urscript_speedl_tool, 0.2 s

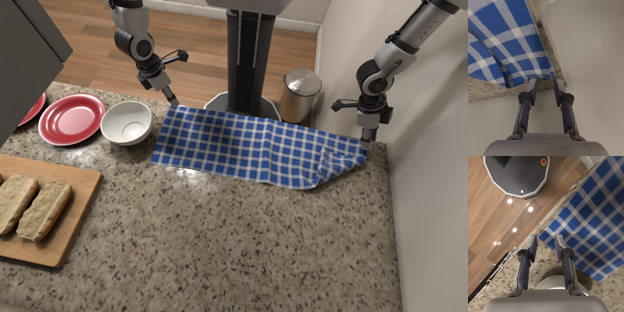R -194 582 505, 17 98 8, 54 -2 -84, 33. L 421 599 359, 35 89 -28, 61 1 79, 31. Camera 632, 1 89 45, 100 -1 0

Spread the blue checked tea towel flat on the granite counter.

speedl(in_tool([-0.003, 0.000, 0.001, 0.00, 0.00, 0.00]), a=5) # right
rq_move(167) # right
speedl(in_tool([0.024, -0.004, 0.044, 0.00, 0.00, 0.00]), a=5) # left
rq_move(172) # left
